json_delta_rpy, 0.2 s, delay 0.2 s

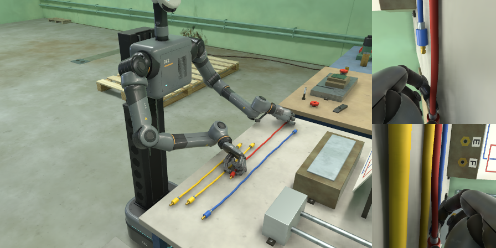R 532 -130 9, 27 -78 -57, 96 27 9, 4, tips 14 30 108, 25 57 109, 6 44 69, -13 40 61. L 555 479 9, 21 79 -57, -98 21 -8, 3, tips 14 -31 107, 25 -58 109, 6 -44 70, -13 -40 62. Base. Camera 974 -1032 795, -54 70 -48, 80 60 -2

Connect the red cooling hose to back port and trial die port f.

{"right": {"position": {"x": 7.3, "y": -11.0, "z": 12.5}, "rotation": {"roll": 0.2, "pitch": 0.0, "yaw": 2.8}, "grip": 0.00, "middle": {"middle_x": 0.0, "middle_y": 0.0, "middle_z": -1.7}, "ring": {"ring_x": 0.0, "ring_y": 1.0, "ring_z": -1.7}}, "left": {"position": {"x": 7.8, "y": -16.0, "z": 12.6}, "rotation": {"roll": 0.3, "pitch": -0.2, "yaw": -3.3}, "grip": 0.00, "middle": {"middle_x": 0.0, "middle_y": 0.0, "middle_z": -1.7}, "ring": {"ring_x": 0.0, "ring_y": -1.0, "ring_z": -2.6}}}
